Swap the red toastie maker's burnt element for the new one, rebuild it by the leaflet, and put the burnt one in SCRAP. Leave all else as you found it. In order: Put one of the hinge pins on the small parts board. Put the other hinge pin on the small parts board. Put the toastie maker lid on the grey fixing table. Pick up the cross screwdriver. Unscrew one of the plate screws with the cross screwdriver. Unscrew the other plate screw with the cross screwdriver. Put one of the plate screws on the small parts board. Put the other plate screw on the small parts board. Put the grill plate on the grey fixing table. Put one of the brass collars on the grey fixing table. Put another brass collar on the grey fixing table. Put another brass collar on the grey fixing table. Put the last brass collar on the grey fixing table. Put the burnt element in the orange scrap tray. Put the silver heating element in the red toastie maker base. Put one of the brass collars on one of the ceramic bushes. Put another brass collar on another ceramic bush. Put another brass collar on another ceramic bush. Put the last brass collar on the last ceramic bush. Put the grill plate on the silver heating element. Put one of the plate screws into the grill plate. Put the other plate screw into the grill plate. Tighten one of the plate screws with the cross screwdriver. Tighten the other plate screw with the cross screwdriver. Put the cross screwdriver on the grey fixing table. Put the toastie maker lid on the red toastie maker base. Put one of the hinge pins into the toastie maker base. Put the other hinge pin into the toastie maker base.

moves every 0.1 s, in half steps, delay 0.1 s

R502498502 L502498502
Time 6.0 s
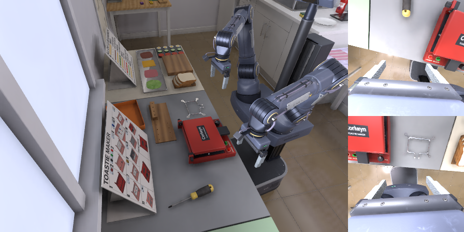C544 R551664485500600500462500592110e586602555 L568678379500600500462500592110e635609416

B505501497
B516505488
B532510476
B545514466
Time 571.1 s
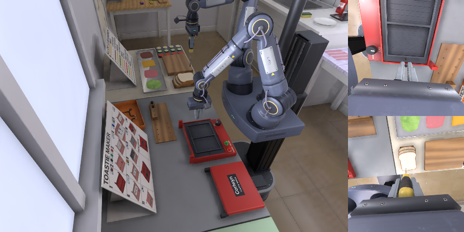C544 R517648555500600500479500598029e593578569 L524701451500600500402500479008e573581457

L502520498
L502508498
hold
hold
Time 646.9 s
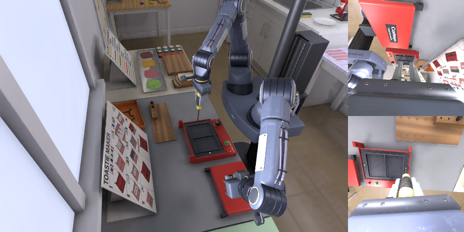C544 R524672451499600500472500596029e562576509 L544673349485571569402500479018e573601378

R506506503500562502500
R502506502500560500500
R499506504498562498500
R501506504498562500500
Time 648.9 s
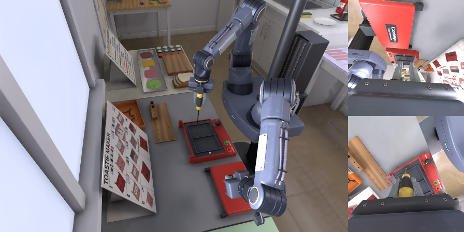C544 R523672451500600501595500468029e578578495 L544673349485571569402500479018e573601378

R502500500502548500500
R502496500502520500500
R501496504500500500500
R506496503500492502500
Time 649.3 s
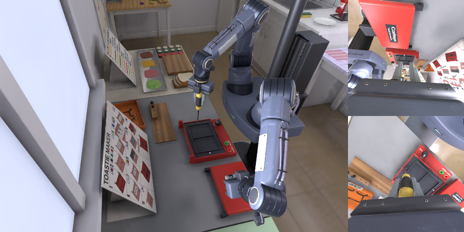C544 R523671451501600502584500446029e580579493 L544673349485571569402500479018e573601378

R506496503500492502500
R504494503
R502494502
R500494502
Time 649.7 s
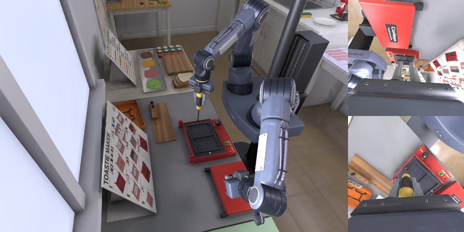C544 R524671451500600502586501449029e580579494 L544673349485571569402500479018e573601378

R502494502
hold
hold
hold
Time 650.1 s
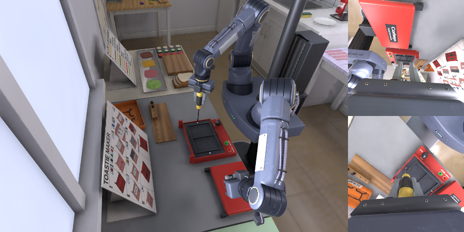C544 R524670451500600502586501449029e581578494 L544673349485571569402500479018e573601378

hold
R502498502
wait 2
R502498502500494500500
R502498502500462500500
R502498502500428500500
R499498506498408500500
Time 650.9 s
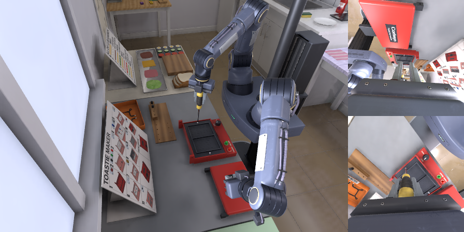C544 R524670451500600502596501472029e579578496 L544673349485571569402500479018e573601378

R497498504498404498500
R500498502500404498500
R502498500500404500500
R504498501500404502500
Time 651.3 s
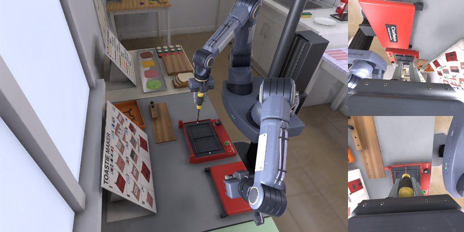C544 R524670451499600502592500539029e573576501 L544673349485571569402500479018e573601378

R499498504498404500500
R502498502500404500500
R501498504500404500500
R502498502500406500500
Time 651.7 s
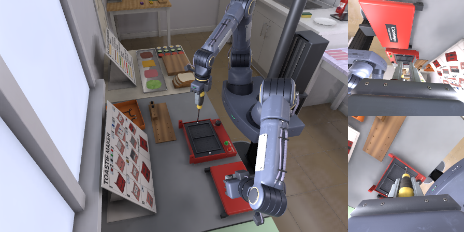C544 R524670451498600501546500589029e567576506 L544673349485571569402500479018e573601378

R502500502500406500500
R502498502500404500500
R502498502500402500500
R502498502500404500500
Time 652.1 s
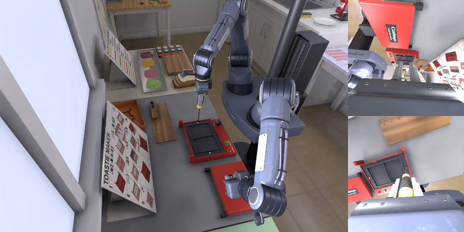C544 R524670451499600500481500598029e562576511 L544673349485571569402500479018e573601378

R502500502500404500500
R502498502500404500500
R502498502500404500500
R502498502500402500500
